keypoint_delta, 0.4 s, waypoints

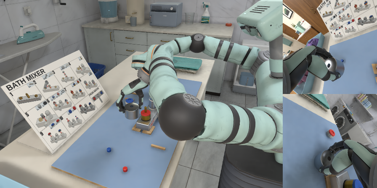R 70 543 988, 0 100 0, 94 0 34, 46, tips 13 10 105, 20 69 105, 5 69 105. L -45 403 610, 0 100 0, 97 0 25, 43, tips 13 -12 104, 20 -66 105, 5 -68 105. Base. Camera 587, -1 50 87, 100 3 0

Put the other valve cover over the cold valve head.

R500493500515499505485499494t501518497i499491499m500490498 L500500500486499496515499503t501483497i499507500m500509498 B500500500
